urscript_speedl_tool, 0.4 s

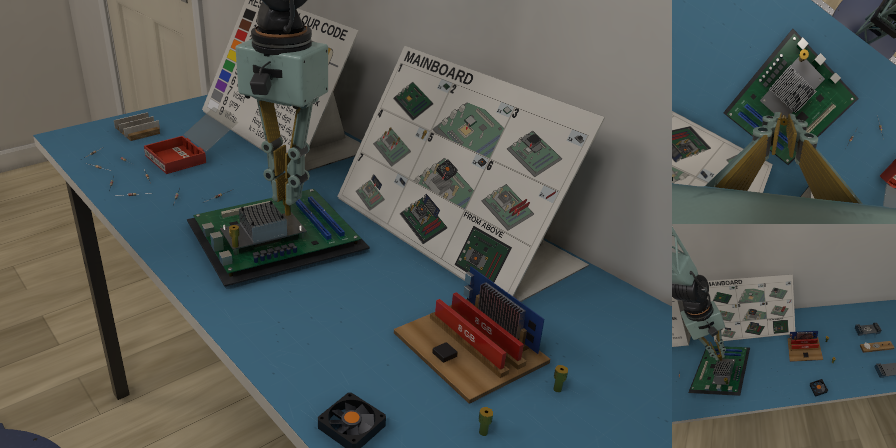R -83 543 1032, -1 100 -1, -87 0 50, 13. Camera 632, 0 51 86, 100 0 0

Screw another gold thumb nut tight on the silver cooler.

speedl(in_tool([0.000, 0.000, 0.000, 0.00, -0.01, 0.74]), a=5)
rq_move(255)
